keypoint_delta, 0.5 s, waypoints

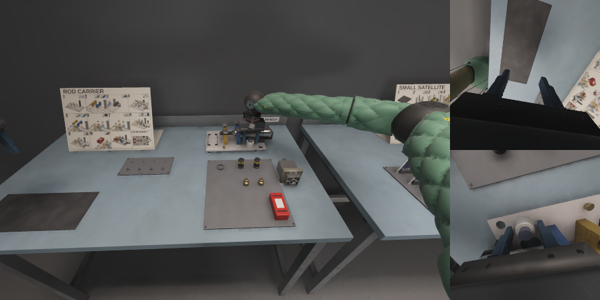R 127 503 709, 0 100 0, -100 0 -5, 50. L -635 327 378, 0 100 0, -6 0 100, 62. Base. Head 0 38. Camera 542, 0 62 79, 100 0 0

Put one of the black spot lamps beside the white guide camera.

R484451458493500500505500500 L500500500500500499500500499 B500500500
